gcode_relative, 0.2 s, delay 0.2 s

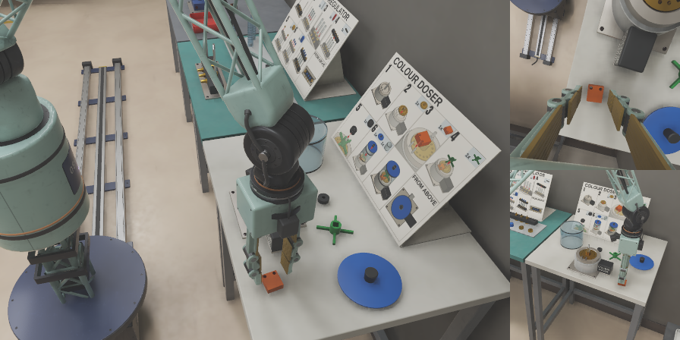R 584 -508 57, 0 0 -100, 99 15 0, 56. Base. Camera 426 -978 786, 18 71 -68, 97 -24 1

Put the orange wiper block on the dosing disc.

G91 G1 X0.4 Y-0.1 Z-6.6 A0.0 B0.0 C0.0 S53.3
